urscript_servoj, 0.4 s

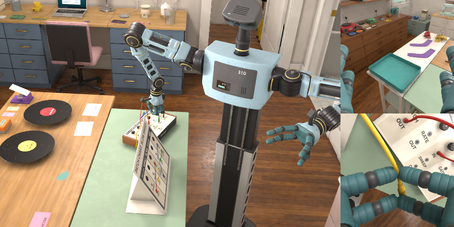R joints -38 122 -71 135 136 28 85, 29 -449 213, -3 -5 -100, -54 -84 6, 0, tips 19 -7 110, 19 9 110, -19 6 109, -19 -6 109. L joints 74 99 -67 119 -61 15 -113, 545 329 631, 88 -45 -15, -46 -89 0, 112, tips 19 66 131, 19 -66 131, -19 -66 131, -19 66 131. Torso joints 932. Base. Camera 1577 447 1374, -75 -39 -54, -47 88 2
servoj([-0.6691, 2.1342, -1.2313, 2.3482, 2.3658, 0.4829, 1.4899]) # right
rq_move(255) # right
set_thumb([0.019, -0.007, 0.110]) # right
set_index([0.019, 0.009, 0.110]) # right
set_middle([-0.019, 0.006, 0.109]) # right
set_ring([-0.019, -0.006, 0.109]) # right
servoj([1.2890, 1.7280, -1.1679, 2.0843, -1.0618, 0.2600, -1.9805]) # left
rq_move(0) # left
set_thumb([0.019, 0.066, 0.131]) # left
set_index([0.019, -0.066, 0.131]) # left
set_middle([-0.019, -0.066, 0.131]) # left
set_ring([-0.019, 0.066, 0.131]) # left
set_torso([0.932])
set_base([0.000, 0.000, 0.0000])

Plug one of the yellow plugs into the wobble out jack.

servoj([-0.6750, 1.9211, -1.3191, 2.3401, 2.4019, 0.8243, 1.4760]) # right
set_thumb([0.019, -0.003, 0.107]) # right
set_index([0.019, 0.002, 0.106]) # right
set_middle([-0.019, 0.002, 0.106]) # right
set_ring([-0.019, -0.001, 0.107]) # right
servoj([1.2887, 1.7285, -1.1679, 2.0847, -1.0624, 0.2592, -1.9794]) # left
set_base([0.000, 0.000, 0.0005])
